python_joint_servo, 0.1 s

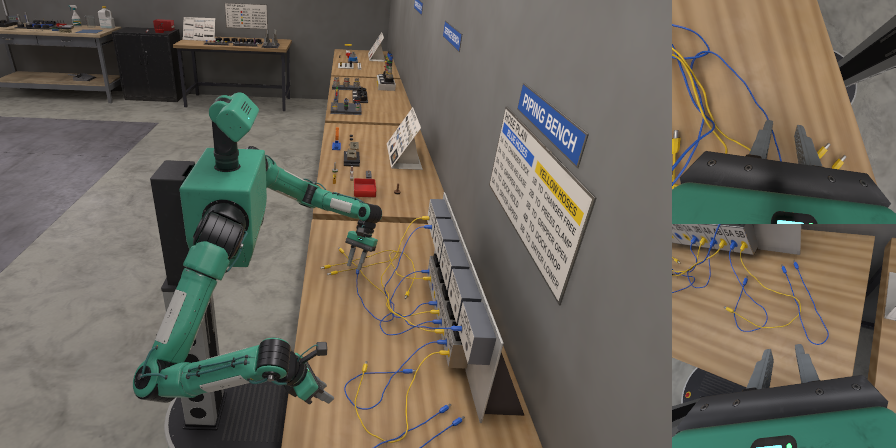R joints -26 40 52 121 77 -90 -33, 381 -554 216, 55 27 -79, 43 -90 0, 33. L joints 39 41 -49 108 80 -94 -63, 475 155 114, -24 -35 -91, -88 46 5, 33. Torso joints 732. Base. Camera 387 -1402 1184, 1 87 -50, 100 1 3
right.servo_j([-0.446, 0.698, 0.913, 2.103, 1.349, -1.568, -0.569])
right.gripper.move(0.033)
left.servo_j([0.678, 0.707, -0.859, 1.892, 1.388, -1.646, -1.104])
left.gripper.move(0.033)
torso.move(0.732)
base.move(0.000, 0.000, 0.000)

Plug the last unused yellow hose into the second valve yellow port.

left.servo_j([0.658, 0.793, -0.874, 1.939, 1.435, -1.686, -1.352])
